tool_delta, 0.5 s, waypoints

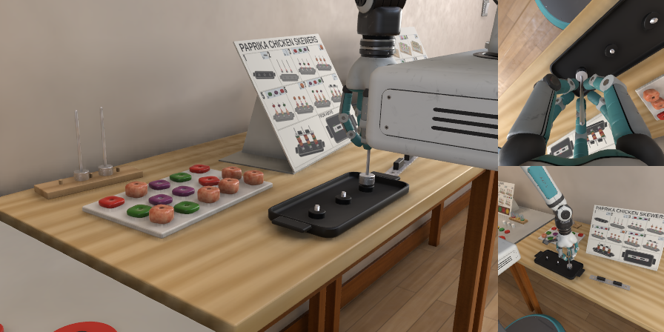R 223 229 942, 0 100 0, -74 0 68, 24, tips 0 -20 146, 19 -6 147, 11 16 147, -12 16 147, -19 -6 147. Base. Camera 334, 0 29 96, 100 0 0

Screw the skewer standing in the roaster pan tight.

R499500500500501381501t500500500i500500499m499500500r500499499l500500500
